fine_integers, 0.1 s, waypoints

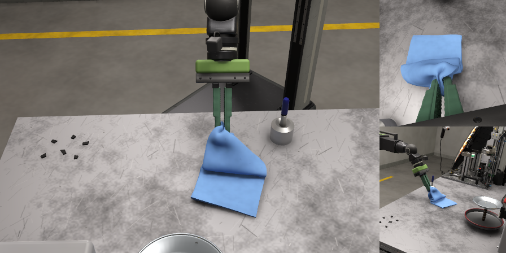R 657 494 77, 43 41 -80, 69 -72 1, 8. Camera 1201 975 756, -50 -54 -68, -71 71 -4
65657,49375,7745,-25836,-10396,-8565,770

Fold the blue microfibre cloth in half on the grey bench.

65651,44268,4558,-27426,-11054,-5394,461
